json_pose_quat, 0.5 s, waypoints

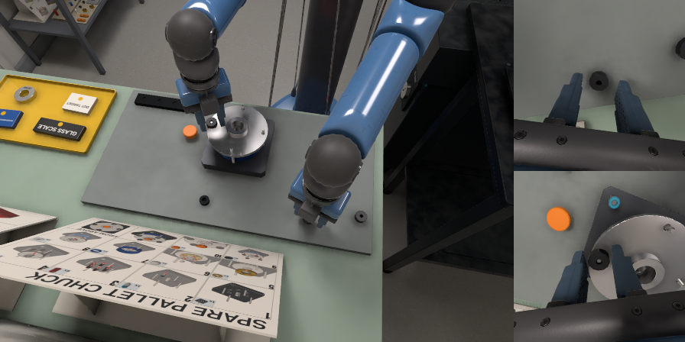R 488 -182 99, 0 0 -100, -59 81 0, 32. L 616 75 49, 0 0 -100, 26 97 0, 41. Base. Camera 853 40 659, -44 -14 -89, -29 96 -1
{"right": {"position": [0.488, -0.182, 0.099], "rotation": [0.000, 0.309, -0.951, 0.001], "gripper": 0.032}, "left": {"position": [0.616, 0.075, 0.049], "rotation": [0.000, -0.130, -0.991, 0.001], "gripper": 0.041}, "base": [0.000, 0.000, 0.000]}

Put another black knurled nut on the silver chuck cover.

{"right": {"position": [0.488, -0.183, 0.099], "rotation": [0.000, 0.762, -0.647, 0.001]}}
